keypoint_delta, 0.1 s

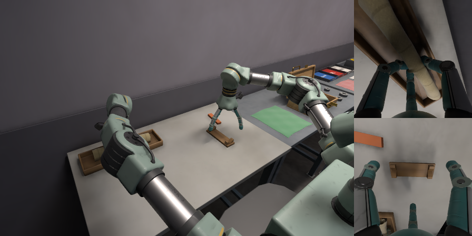R 232 525 761, 0 100 0, 10 0 -99, 142, tips 0 -83 146, 71 41 147, -71 41 146. L -226 585 650, -12 98 18, -52 -22 83, 21, tips 0 26 148, 8 -12 143, -8 -12 143. Base. Camera 618, 1 55 83, 100 -2 0

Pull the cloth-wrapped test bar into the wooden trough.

R500500500501500500501500500t500499500i500500500m500500500 L503500497503502495498499502t500462478i474523475m526523476 B500500500
